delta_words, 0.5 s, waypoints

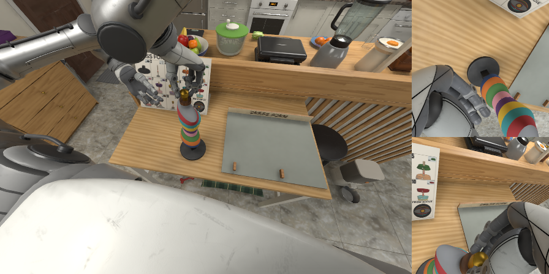R -66 281 328, -17 98 -10, 80 19 57, 20, tips 15 33 136, 25 67 136, 6 71 137, -11 44 71. L -179 357 386, 78 10 -62, 5 -99 -9, 27, tips 14 -24 135, 25 -68 137, 7 -66 137, -11 -43 72. Base. Camera 657, 0 86 52, 100 0 0

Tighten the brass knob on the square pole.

R right 0 cw 18 close 14t503517496i499492498m500490496r500500500 L right 1 away 1 tipaway 0 open 1t500500500i500500500m500500500r500500500 B499501500
